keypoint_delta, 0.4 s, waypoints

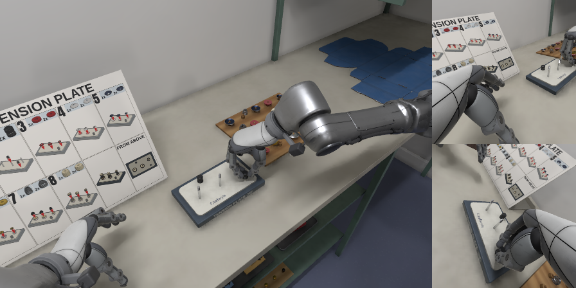R 52 545 483, 0 100 0, -97 0 22, 7, tips 16 38 134, 25 62 135, 6 61 135, -11 46 60. L -206 523 277, 38 89 26, 31 15 -94, 104, tips 9 10 133, 25 -112 135, 6 -113 135, -11 -113 131. Base. Camera 601, -3 68 73, 100 4 0

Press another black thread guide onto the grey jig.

R499505500494500503507500500t495510496i499494498m500496499r500500500 L500500500500500500500500500
